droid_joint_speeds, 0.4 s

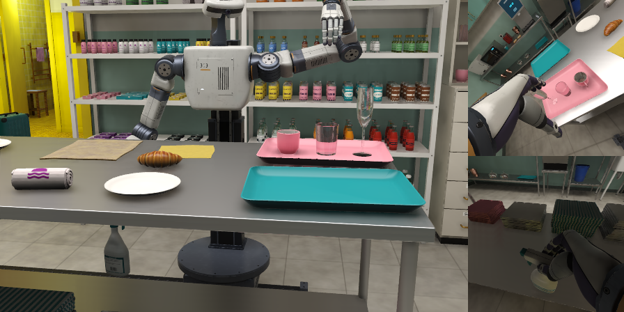R joints -8 22 17 76 73 -53 -25, 444 -366 609, 6 57 -82, 99 -11 -1, 18, tips 15 29 124, 19 62 126, 3 62 125, -13 61 122, -28 57 109. L joints 44 106 5 108 109 -97 19, 341 452 1275, 0 0 -100, -100 0 0, 96, tips 15 12 123, 21 -106 124, 4 -106 125, -13 -107 122, -28 -104 102. Torso joints 668. Base. Camera 2134 417 1288, -96 -16 -24, -17 99 -1

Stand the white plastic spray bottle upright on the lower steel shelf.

[0.28, -0.08, -0.02, -0.48, -0.01, 0.23, -0.14, 0.97, 0.000, 0.000, 0.000, 0.000, 0.000, 0.000, 0.000, 0.000, 0.000, 0.000, 0.000, 0.000, 0.000, 0.000, 0.000, 0.01, 0.00, 0.00, 0.00, 0.00, 0.00, 0.00, 0.00, 0.000, 0.000, 0.000, 0.000, 0.000, 0.000, 0.000, 0.000, 0.000, 0.000, 0.000, 0.000, 0.000, 0.000, 0.000, 0.000, 0.000, 0.000, 0.000]
